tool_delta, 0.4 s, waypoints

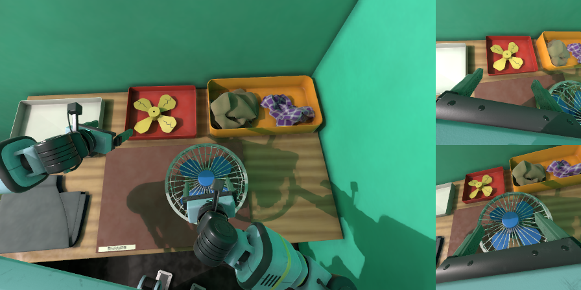R -10 666 141, -9 71 70, 99 0 13, 105. L -299 657 308, 17 75 64, 97 0 -25, 100. Base. Camera 1729, 3 93 37, 100 -3 0

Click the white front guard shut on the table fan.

R518499456500499500500 L500500500
